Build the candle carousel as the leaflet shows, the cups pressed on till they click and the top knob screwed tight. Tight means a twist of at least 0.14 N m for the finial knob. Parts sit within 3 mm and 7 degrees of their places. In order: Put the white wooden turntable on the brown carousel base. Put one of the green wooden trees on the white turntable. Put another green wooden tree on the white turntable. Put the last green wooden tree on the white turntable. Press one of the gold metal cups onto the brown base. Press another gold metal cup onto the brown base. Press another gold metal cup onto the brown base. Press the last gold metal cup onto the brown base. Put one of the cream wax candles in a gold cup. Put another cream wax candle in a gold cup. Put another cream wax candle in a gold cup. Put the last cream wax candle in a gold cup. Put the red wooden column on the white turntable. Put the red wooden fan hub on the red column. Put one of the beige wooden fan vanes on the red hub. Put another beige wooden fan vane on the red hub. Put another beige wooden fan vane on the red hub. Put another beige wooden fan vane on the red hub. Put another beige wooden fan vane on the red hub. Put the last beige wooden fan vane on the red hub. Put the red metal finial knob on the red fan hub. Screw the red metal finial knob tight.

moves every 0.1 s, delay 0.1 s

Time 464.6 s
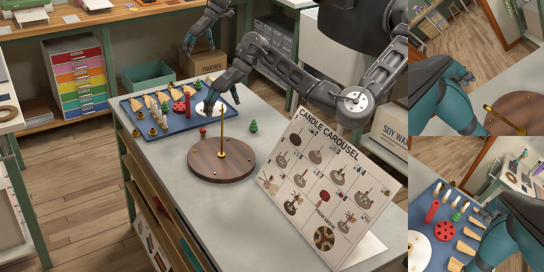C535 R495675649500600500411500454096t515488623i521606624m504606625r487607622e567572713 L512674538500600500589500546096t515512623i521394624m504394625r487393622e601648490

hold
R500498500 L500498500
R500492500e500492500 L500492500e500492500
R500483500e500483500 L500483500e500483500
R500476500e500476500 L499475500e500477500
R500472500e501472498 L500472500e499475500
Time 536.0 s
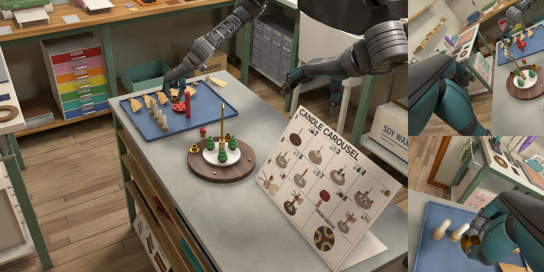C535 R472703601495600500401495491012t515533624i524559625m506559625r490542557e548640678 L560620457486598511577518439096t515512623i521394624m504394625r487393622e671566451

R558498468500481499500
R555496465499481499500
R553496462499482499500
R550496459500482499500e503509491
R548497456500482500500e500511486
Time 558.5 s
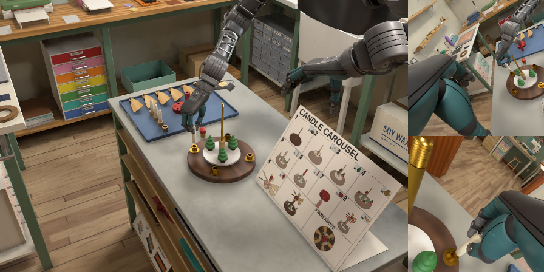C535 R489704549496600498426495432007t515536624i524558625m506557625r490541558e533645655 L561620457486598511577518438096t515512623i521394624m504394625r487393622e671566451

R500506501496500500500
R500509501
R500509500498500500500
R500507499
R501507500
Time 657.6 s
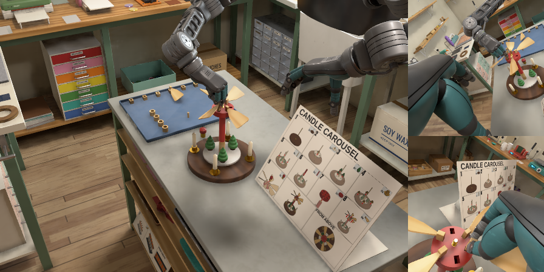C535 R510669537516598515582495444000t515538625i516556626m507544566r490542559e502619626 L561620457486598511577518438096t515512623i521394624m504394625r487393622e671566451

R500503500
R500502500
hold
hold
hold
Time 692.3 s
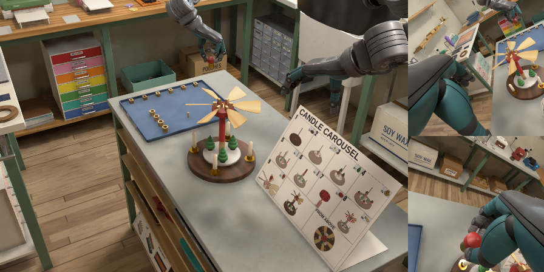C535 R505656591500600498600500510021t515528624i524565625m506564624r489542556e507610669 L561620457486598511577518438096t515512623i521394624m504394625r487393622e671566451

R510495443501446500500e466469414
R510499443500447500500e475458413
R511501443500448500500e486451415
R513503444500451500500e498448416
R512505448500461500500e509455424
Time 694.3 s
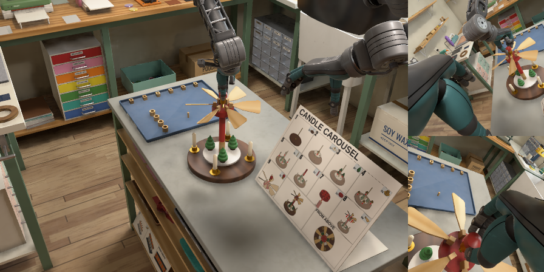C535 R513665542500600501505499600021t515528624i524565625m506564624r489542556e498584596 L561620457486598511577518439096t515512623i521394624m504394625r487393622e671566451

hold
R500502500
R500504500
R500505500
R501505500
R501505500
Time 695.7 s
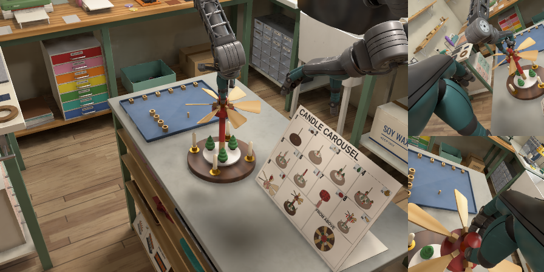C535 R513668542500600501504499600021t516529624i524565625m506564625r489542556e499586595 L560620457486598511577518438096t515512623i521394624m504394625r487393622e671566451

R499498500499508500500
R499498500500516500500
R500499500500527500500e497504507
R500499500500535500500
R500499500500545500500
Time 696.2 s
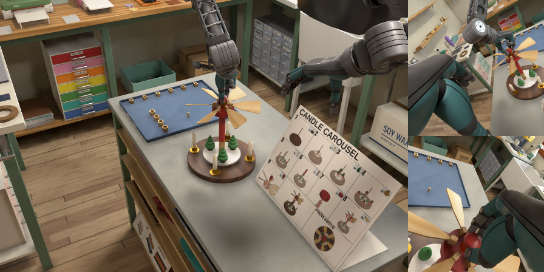C535 R513668542500600500526500597021t515528624i524565625m506564625r489542556e498587597 L561620457486598511577518438096t515512623i521394624m504394625r487393622e671566451

R500499500499552500500e490507529
R500498500499555500500
R500498500500555500500
R500499500500556499500e491505546
R500499501499556499500
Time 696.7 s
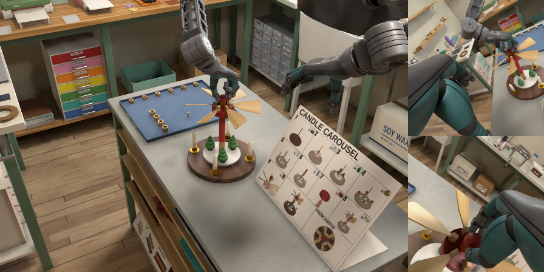C535 R513668542499600500592501540021t515528624i524564625m506564625r489542556e494592612 L561620457486598511577518439096t515512623i521394624m504394625r487393622e671567451

R500499501499556500500e494495550
R501499501500556500500
R500498501500556500500
R500498500499554500500t503513497i498492498m500495499r500501499e500479537
R500498500499544500500
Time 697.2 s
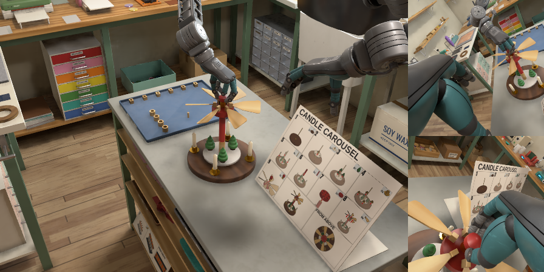C535 R513668542500600501583501444021t514528624i524564625m506564625r489542556e492590637 L561620457486598511577518439096t515512623i521394624m504394625r487393622e671566451

R500498500499534500500
R501499500499529500500e500478506
R501499501500527500500e500484504
R501499500500527500500e502503510 Le501503500
R502499500500528500500e505526518
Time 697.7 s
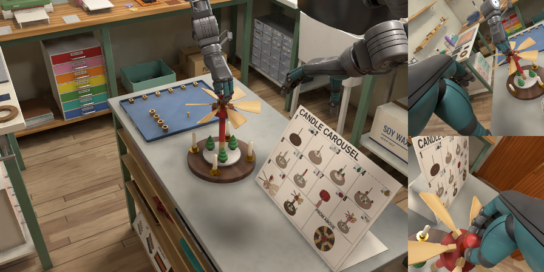C535 R513668542500600500534500406021t515528624i523564626m507564625r489543555e492579644 L560620457486598511577518439096t515512623i521394624m504394625r487393622e671567451

R501500500500529500500e507536519
R500500500500530500500e509540516
R500500500500536500500
R500500500500543500500
R500500500500549500500
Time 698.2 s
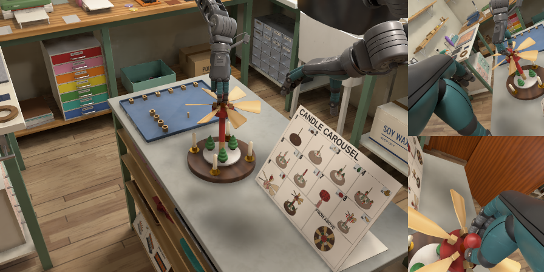C535 R513668542500600500481500402021t515528624i523564625m507564625r489543555e495595651 L561620457486598511577518438096t515512623i521394624m504394625r487393622e671567451

R500500499500554500500e504532471
R500500499500552500500
R501500500501546501500e503522460
R501500500501537501500t504514496m499495498e502514464
R501500500501528501500i499493498
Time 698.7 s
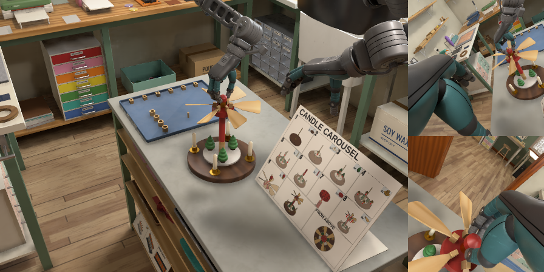C535 R513668542500600499413500451021t515528624i523564625m507564625r489543555e497610638 L561620457486598511577518438096t515512623i521394624m504394625r487393622e671567451

R501499500501517500500t502506499i500497499m500498499
R500499500501508500500t500499500i500501500m501500500
Rt500497500i500502500m501502500
R500498500t500496500i500504500m500504500
R500499500501499500500t500490500i500512500m500511500r500499503
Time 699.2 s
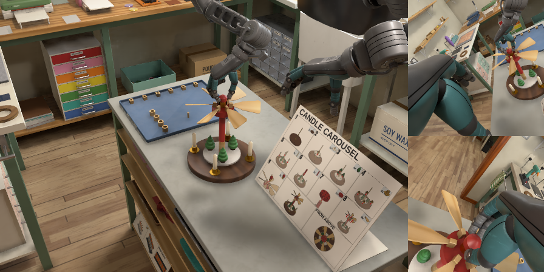C535 R513667542499600499403499477025t515526624i524565626m507566626r489543555e498613631 L561620457486598511577518438096t515512623i521394624m504394625r487393622e671567451

R500500501501497500500t500492500i500510500r500497506
R500501501501493500500t500495500m500506500r500498507
R500500501500486500500i500501500r501498506
R500500500500477499500r501499505e495485520
R500500501500468499500
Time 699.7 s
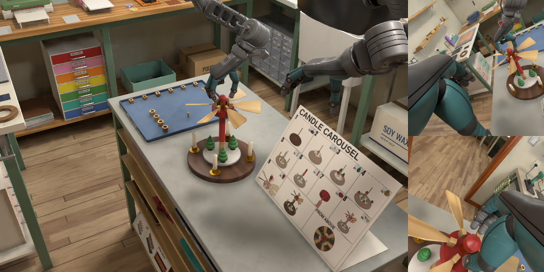C535 R513667542499600500406499466043t515518624i524576626m507576626r490541562e498611633 L561620457486598511577518439096t515512623i521394624m504394625r487393622e671567451

R499500500500459500500r500500502
R500501501500452500500e496473536
R500500500500449500500
R499499500500450499500
R500499500500454499500
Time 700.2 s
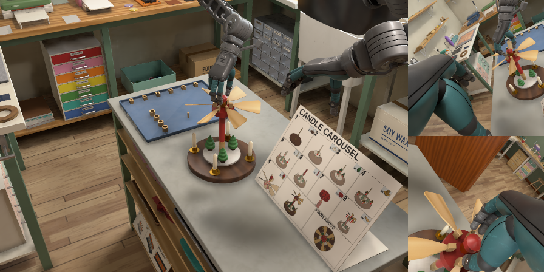C535 R513667542499600501453500412043t515518624i524575626m506576626r490540566e495599648 L560620457486598511577518439096t515512623i521394624m504394625r487393622e671567451

R500499500499461499500e494468499
R500499500499467499500
R499499499500470499500e494473485
R499500500500471499500
R499500499500471500500
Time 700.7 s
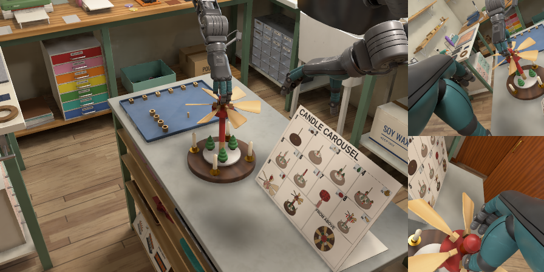C535 R514667542500600501519501402043t515518624i524575626m506576626r490540566e493585648 L561620457486598511577518439096t515512623i521394624m504394625r487393622e671567451

R500500500500470500500e498502490
R501500499500469500500
R500500500500463500500
R501500500500457499500e499517474
R501500500500451499500
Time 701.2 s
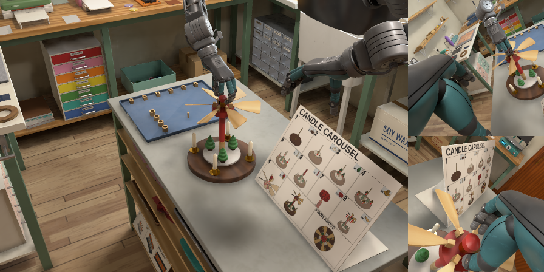C535 R513667542499600500568501427043t515518624i524575626m506576626r490540566e492587641 L560620457486598511577518438096t515512623i521394624m504394625r487393622e671567451

R500500499500448500500e500508456
R500500500500446500500
R500500500500445501500e504499450
R500501500500445501500 Le499497500
R499500500501445501500
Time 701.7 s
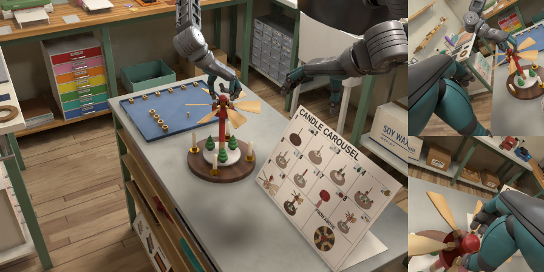C535 R514667542501600499600499509043t515518624i524575626m506576626r490540566e492591620 L560620457486598511577518438096t515512623i521394624m504394625r487393622e671567451

R499500500501445501500
R499501500500446501500e510493465
R499501500500450502500
R499500500500456502500
R500500500501465501500e506491485
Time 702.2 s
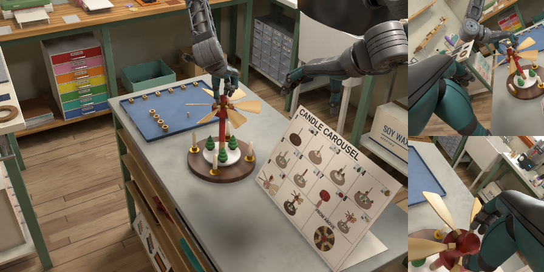C535 R513667542501600499551500586043t515518624i524575626m506576626r490540566e497588601 L560620457486598511577518438096t515512623i521394624m504394625r487393622e671567451

R500500500501474501500
R499500500500484501500
hold
hold
hold
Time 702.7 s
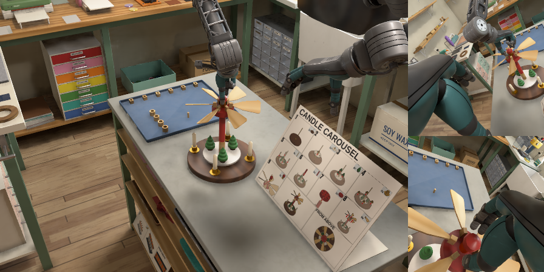C535 R513667542500600500512500599043t515518624i524575626m506576626r490540566e498586596 L561620457486598511577518439096t515512623i521394624m504394625r487393622e671566451

Rt500502500i500497500m500497500
R500501500t500512500i500488500m500487500
R500502500
Rt500510500i500493499m500494499
R500501500500501500500t500503500i500497499m500499499
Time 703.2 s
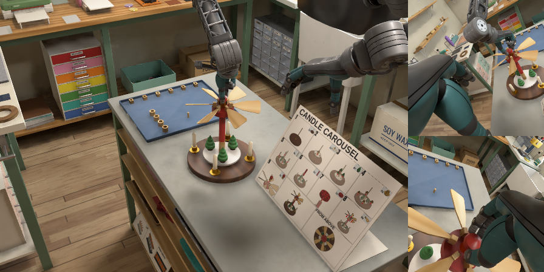C535 R513668542500600500512500599024t515527624i524565626m507565626r490540566e498586596 L561620457486598511577518438096t515512623i521394624m504394625r487393622e671566451

R500500500500504500500t501503499i500496499m500496499
R500501500500510500500t501508498i499493499m499493498r500500498
R500501500500517500500t501513496i499492498m499491497r500500497
R500501500500527500500t502513496e497506508
R500501500500536500500t502514496i499492498m500492497r500500497
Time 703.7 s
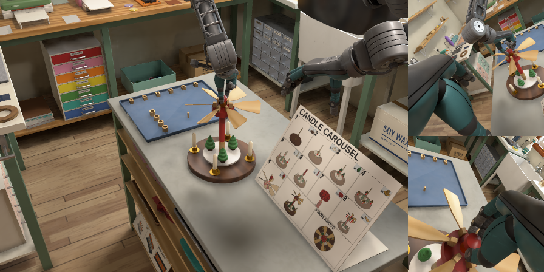C535 R513668542500600500530500595021t514528624i524564625m506564625r490540564e498587597 L561620457486598511577518438096t515512623i521394624m504394625r487393622e671566451

R500500500500544500500r500500497e493508520
R500500500500550500500
R499500499499554500500r500500497e489505537
R499500500499555500500
R499500500499555500500i498492498r500501497e491502546
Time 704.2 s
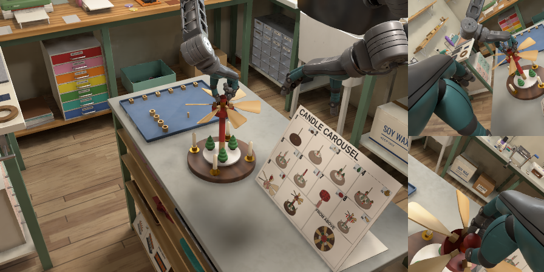C535 R513668542499600500591501541021t514528624i525564626m506564625r490540560e494591609 L561621457486598511577518439096t515512623i521394624m504394625r487393622e671566451

R499500500499555499500
R499500500499555500500e496497549
R500500500499555500500m500493498r500501499
R500500500499554500500e500488543
R500500500499551500500e500478533
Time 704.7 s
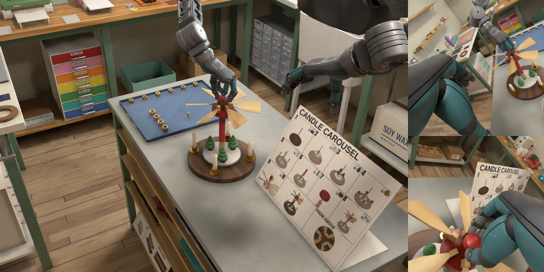C535 R513668542500600500585501447021t514528624i524564626m506564625r490542557e492590633 L561620457486598511577518439096t515512623i521394624m504394625r487393622e671566451

R499500500499543500500t503514497r499501499
R500500500499534500500e500476509
R500500500500529500500t502513497
R501501500500527500500t502512497i498493498m500494498e501494506 Le499498500
R501501500500528500500t501510497m500495498e503518517
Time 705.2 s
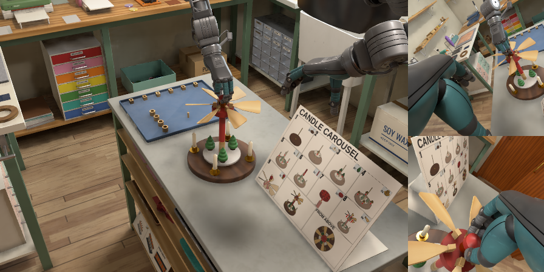C535 R513668542500600500533500406021t515528624i524564626m506563625r489543556e492579643 L561620457486598511577518439096t515512623i521394624m504394625r487393622e671565451

R501500500500530500500t501509498i499494499m500496499e507538522
R501500500500532500500t502509498i499495499e509543520
R500501500500536500500t503511497i499495498
R500501501500542500500t504510498
R500500500500548500500t504508498
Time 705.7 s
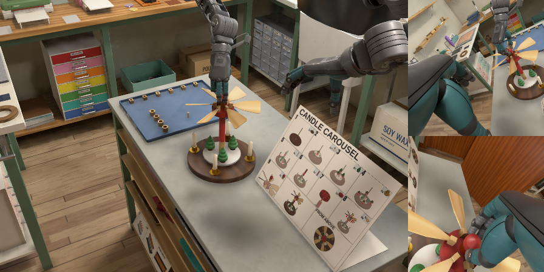C535 R513668542500600500477500403021t514527624i524563626m506563626r489543556e495594651 L560620457486598511577518439096t515512623i521394624m504394625r487393622e671566451

R501500500500553500500t503510498
R501500500500553500500t503513497i499493498m500494498e505531463
R501501499501548501500t503515496i499492498
R501501499501540501500t503514496e503516461
R501500499501531500500t503513497
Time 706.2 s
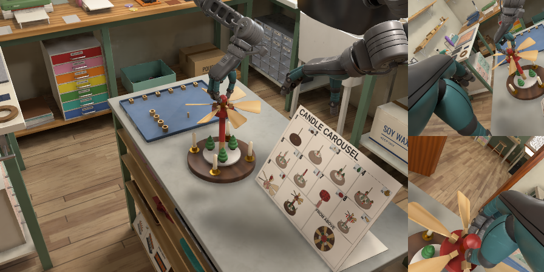C535 R513668542500600500411500454021t514527624i524563625m507563626r489543556e497609639 L560620457486598511577518438096t515512623i521394624m504394625r487393622e671566451

R500500500501522500500t503509498i499496499m500496498
R500500500501512500500t501502500i500499500m500499500
Rt500499500i500502500m500502500
R501499500t501497500i500504500m500504500
R501499500501499500500t501494500i500508500m500509500r500500501
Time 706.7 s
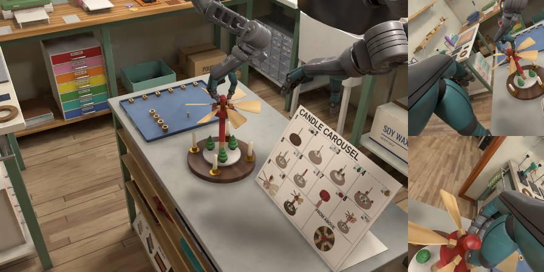C535 R513668542500600500402500479024t513525624i524564626m507565626r489543556e499613630 L561620457486598511577518438096t515512623i521394624m504394625r487393622e671566451

R500499500500498500500t501490500i500511500m500513499r500499505
R500500501500495500500t501494500m500509500r501497506
R500500501500489500500m500504500r501498507e496491509
R500500500500481500500r500499505
R499499500500472500500m500499500r500500504
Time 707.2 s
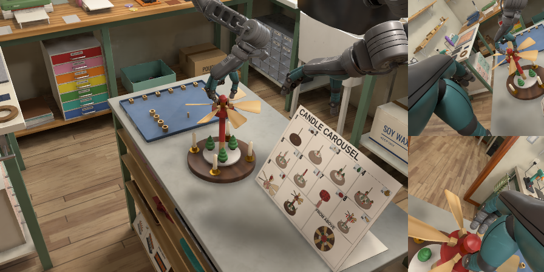C535 R513667542500600500405500468044t515518624i524576626m507577626r490540563e498612632 L561620457486598511577518439096t515512623i521394624m504394625r487393622e671566451

R500500500500463500500
R500500501501454500500e495474536
R500500501500449499500
R500499501500449499500e496467527
R500500501500451499500
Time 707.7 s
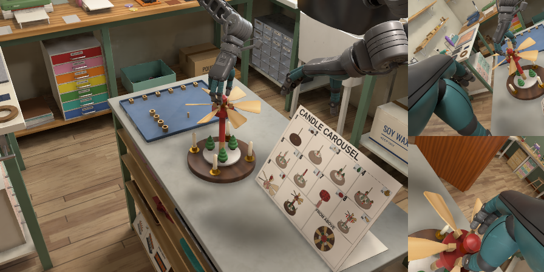C535 R513668542500600501452501412043t515518624i524576626m507576626r490540566e496601647 L560620457486598511577518439096t515512623i521394624m504394625r487393622e671566451

R500499499499458499500
R499499499499465499500e494470495
R499499500500469499500
R498499500500470500500
R499501500500470500500
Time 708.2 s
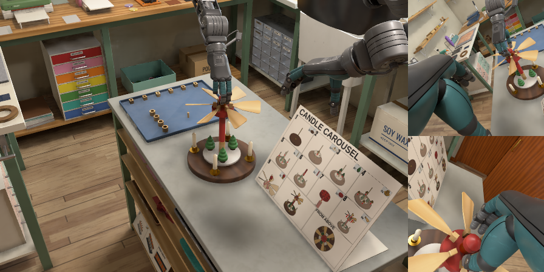C535 R513667543500600501518501402043t515518624i524576626m507576626r490540566e493586648 L560620457486598511577518439096t515512623i521394624m504394625r487393622e671566451

R500501499500470500500
R500500499500470499500e500518492
R501500500500466499500
R501500501500459500500
R500499500500453500500
